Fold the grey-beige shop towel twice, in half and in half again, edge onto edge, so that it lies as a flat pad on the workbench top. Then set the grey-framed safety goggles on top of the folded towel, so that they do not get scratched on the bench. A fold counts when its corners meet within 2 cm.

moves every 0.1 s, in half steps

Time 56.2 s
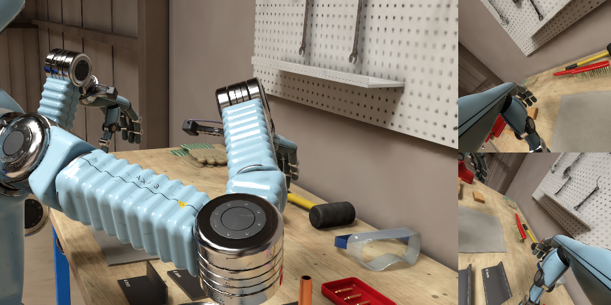C514 R519577499500600500535500594108t516523626i525655627m507655627r489656622l472656603e507560393 L441573571500600500465500406108t516477626i525345627m507345627r489344622l472344603e403593514

hold
Re500510503
Re502524510
Re502532513
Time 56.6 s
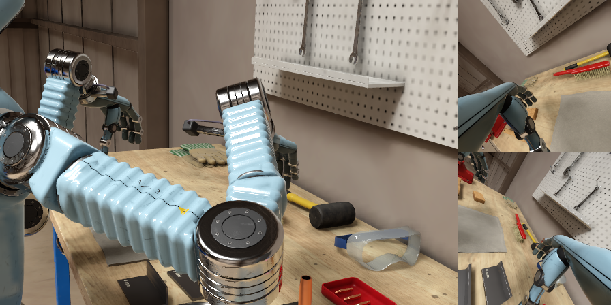C514 R519578499500600500535500594108t516523626i525655627m507655627r489656622l472656603e507562394 L442573571500600500465500406108t516477626i525345627m507345627r489344622l472344603e403593514

R497502509t500507500i500492500m500492500r500492500l501496503e506528523 L500502503500502500500t500493500i500508500m500508500r500508500l500504503
R491510536t500509502i500488500m500488500r500488500l500491503e519502532 L503512511500512500500t500491502i500512500m500512500r500512500l500509503e480508512
R485522564500502500500t500511500i500488500m500488500r500488500l500490502 L506526520500522500500t500489500i500512500m500512500r500512500l500510502e462516522
R477532587500504500500t500511500i500488500m500488500r500488500l500489500e538464562 L510534527500530500500t500489500i500512500m500512500r500512500l500511499e454520525
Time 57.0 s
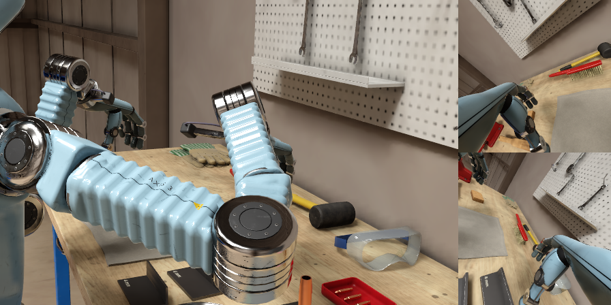C514 R517580506500600500536501593096t516532628i525643627m506644627r489644622l473646607e511563401 L443576573499600500457500410095t516468628i525357627m506356627r489356622l472354607e399595517

R469536595501506499500t500511500i500488500m500488500r500488500l500489499e541464579 L513538529500534497500t500489500i500512500m500512500r500512500l500511499e450520526
R463538590501508499500i500488500m500488500r500488500l500489499e535464587 L515542531500534497500i500512500m500512500r500512500l500511500e441516529
R455540581503512500500i500488500m500488500r500488500l500489499e528484594 L513544532499536499500i500512500m500512500r500512500l500512500e437512534
R445542569503520500500t500505499i500488500m500488500r500488500l500488500e520530609 L513546532499536499500t500495499i500512500m500512500r500512500l500512500e433506535
